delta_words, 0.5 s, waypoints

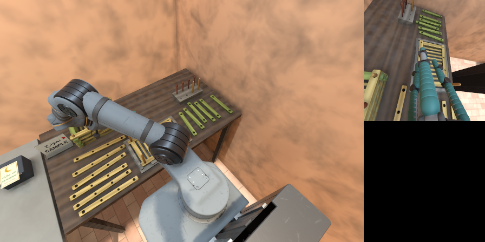R -253 674 516, 68 58 45, 70 -70 -16, 46. Base. Camera 861, 0 80 59, 100 0 0

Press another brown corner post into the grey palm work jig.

R right 132 down 13 away 144 ccw 4 tipright 1 B500500500
